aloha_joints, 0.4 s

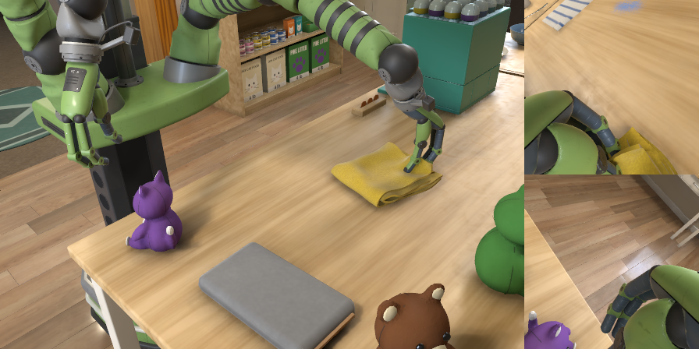R joints -15 12 -18 112 -46 53 87, 545 -353 218, -12 23 -97, 43 -87 -26, 43, tips 15 12 146, 23 69 144, 7 70 144. L joints -19 72 -34 49 -14 61 85, 824 210 32, -6 -20 -98, -30 -93 21, 14, tips 15 -25 147, 23 -53 143, 6 -55 144. Torso joints 438. Camera 1297 -665 613, -64 56 -53, 69 72 -6
[-0.328, 1.253, -0.597, 0.851, -0.244, 1.062, 1.488, 0.12, 0.015, -0.025, 0.147, 0.023, -0.053, 0.143, 0.006, -0.055, 0.144, -0.255, 0.206, -0.315, 1.954, -0.804, 0.926, 1.513, 0.36, 0.015, 0.012, 0.146, 0.023, 0.069, 0.144, 0.007, 0.070, 0.144, 0.438]

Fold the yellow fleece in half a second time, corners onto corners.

[-0.452, 1.218, -0.672, 0.884, -0.296, 1.138, 1.575, 0.11, 0.015, -0.027, 0.147, 0.023, -0.054, 0.143, 0.006, -0.055, 0.144, -0.256, 0.205, -0.315, 1.954, -0.804, 0.927, 1.513, 0.37, 0.015, 0.012, 0.146, 0.023, 0.070, 0.144, 0.007, 0.070, 0.144, 0.438]
